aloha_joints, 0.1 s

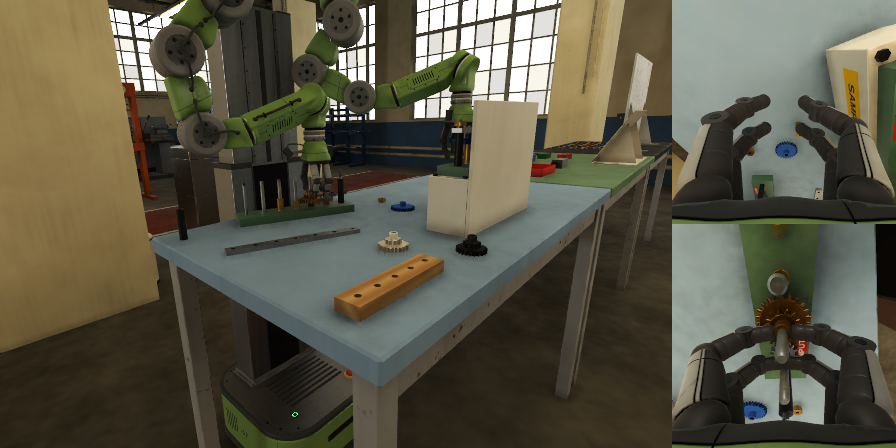R joints -77 -42 40 112 124 142 43, 130 16 917, 0 0 -100, -93 37 0, 12, tips 18 -14 131, 18 13 130, -18 4 129, -18 -6 129. L joints 35 -39 90 59 124 143 -114, 364 396 1005, 0 0 -100, 92 -38 0, 30, tips 18 23 147, 18 -23 147, -18 -23 147, -18 23 147. Torso joints 806. Base. Camera 903 -686 1118, -68 68 -27, 71 70 -3
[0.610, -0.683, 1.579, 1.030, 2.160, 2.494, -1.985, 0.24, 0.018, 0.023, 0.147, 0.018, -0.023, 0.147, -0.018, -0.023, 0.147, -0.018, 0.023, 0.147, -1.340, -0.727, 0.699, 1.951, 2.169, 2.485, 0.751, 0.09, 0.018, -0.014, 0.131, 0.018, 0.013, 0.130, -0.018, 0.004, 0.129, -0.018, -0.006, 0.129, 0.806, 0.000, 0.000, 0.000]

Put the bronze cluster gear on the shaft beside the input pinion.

[0.611, -0.682, 1.579, 1.030, 2.160, 2.494, -1.985, 0.24, 0.018, 0.022, 0.147, 0.018, -0.023, 0.147, -0.018, -0.023, 0.147, -0.018, 0.023, 0.147, -1.339, -0.724, 0.700, 1.946, 2.168, 2.487, 0.749, 0.00, 0.018, -0.003, 0.123, 0.017, -0.003, 0.122, -0.018, -0.011, 0.120, -0.018, 0.009, 0.120, 0.806, 0.000, 0.000, 0.000]
